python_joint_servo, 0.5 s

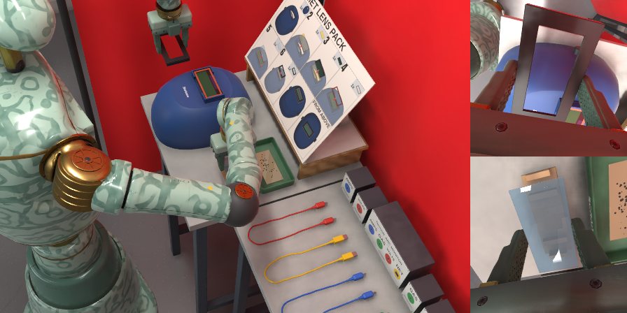R joints 73 38 -87 98 -138 98 135, 455 -179 944, 0 0 -100, 96 -26 0, 50. L joints 98 35 -99 94 124 -100 -16, 493 172 1074, 1 0 -100, 97 -26 0, 66. Torso joints 416. Base. Camera -110 -893 2249, 36 45 -81, 81 -58 4
right.servo_j([1.268, 0.668, -1.525, 1.702, -2.404, 1.714, 2.363])
right.gripper.move(0.050)
left.servo_j([1.716, 0.620, -1.724, 1.639, 2.164, -1.753, -0.276])
left.gripper.move(0.066)
torso.move(0.416)
base.move(0.000, 0.000, 0.000)

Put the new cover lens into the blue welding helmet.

right.servo_j([1.491, 0.557, -1.484, 1.700, -2.327, 1.941, 2.342])
right.gripper.move(0.048)
left.gripper.move(0.056)
